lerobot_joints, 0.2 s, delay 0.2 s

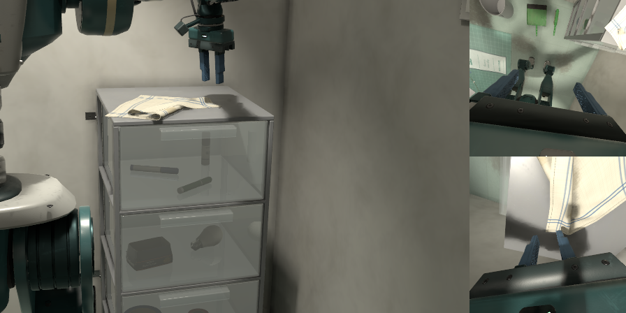R joints 90 53 -101 47 -87 78 -128, 560 -534 294, 7 -9 -99, 84 54 1, 35. L joints 117 5 -93 96 -64 87 -90, 347 -65 467, 0 0 -100, 0 -100 0, 110. Torso joints 434. Camera -919 -105 564, 91 -30 -29, -31 -95 4
{"right_j1.pos": 89.9, "right_j2.pos": 52.8, "right_j3.pos": -100.8, "right_j4.pos": 47.1, "right_j5.pos": -87.4, "right_j6.pos": 77.7, "right_j7.pos": -127.9, "right_grip.pos": 32, "left_j1.pos": 116.6, "left_j2.pos": 4.8, "left_j3.pos": -92.8, "left_j4.pos": 96.1, "left_j5.pos": -63.7, "left_j6.pos": 86.8, "left_j7.pos": -90.0, "left_grip.pos": 100, "t1.pos": 433.9}

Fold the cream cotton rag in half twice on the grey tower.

{"right_j1.pos": 86.8, "right_j2.pos": 53.4, "right_j3.pos": -98.6, "right_j4.pos": 41.4, "right_j5.pos": -84.1, "right_j6.pos": 74.0, "right_j7.pos": -132.2, "right_grip.pos": 32, "left_j1.pos": 116.6, "left_j2.pos": 4.8, "left_j3.pos": -92.8, "left_j4.pos": 96.1, "left_j5.pos": -63.7, "left_j6.pos": 86.8, "left_j7.pos": -90.0, "left_grip.pos": 100, "t1.pos": 434.0}
